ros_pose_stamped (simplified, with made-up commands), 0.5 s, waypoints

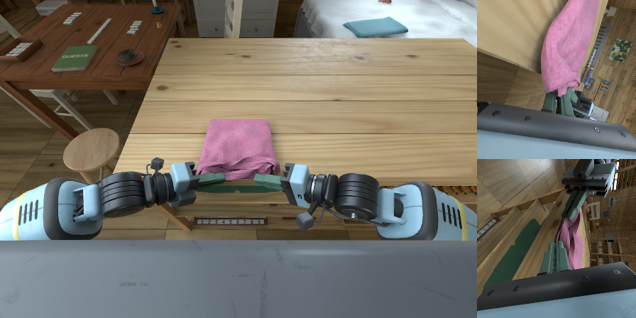R 393 -55 845, 37 83 -42, 17 38 91, 3. L 396 50 845, 37 -83 -43, 17 -39 90, 4. Base. Head 0 58. Camera 194 0 1265, 53 0 -85, 0 -100 0
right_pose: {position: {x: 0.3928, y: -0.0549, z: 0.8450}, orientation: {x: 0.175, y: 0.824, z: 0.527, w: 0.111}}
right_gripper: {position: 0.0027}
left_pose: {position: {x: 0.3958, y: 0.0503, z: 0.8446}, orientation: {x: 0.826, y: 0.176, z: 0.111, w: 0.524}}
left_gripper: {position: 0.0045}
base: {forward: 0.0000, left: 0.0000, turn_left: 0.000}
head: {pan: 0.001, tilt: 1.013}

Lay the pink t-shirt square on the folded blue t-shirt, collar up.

right_pose: {position: {x: 0.3787, y: -0.0559, z: 0.8449}, orientation: {x: 0.174, y: 0.825, z: 0.527, w: 0.111}}
right_gripper: {position: 0.0063}
left_pose: {position: {x: 0.3825, y: 0.0511, z: 0.8449}, orientation: {x: 0.826, y: 0.176, z: 0.112, w: 0.524}}
left_gripper: {position: 0.0000}
base: {forward: 0.0001, left: 0.0000, turn_left: 0.000}
